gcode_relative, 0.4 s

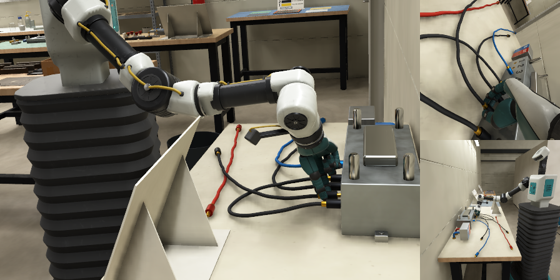R 535 -463 54, 26 -20 -94, 22 97 -15, 11, tips 16 32 124, 24 57 125, 7 59 126, -10 43 56, -22 42 51. Base. Camera 322 -1542 521, -1 96 -29, 100 -1 -9

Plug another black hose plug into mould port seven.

G91 G1 X3.5 Y-1.1 Z1.4 A-0.6 B-2.1 C0.0 S0.0
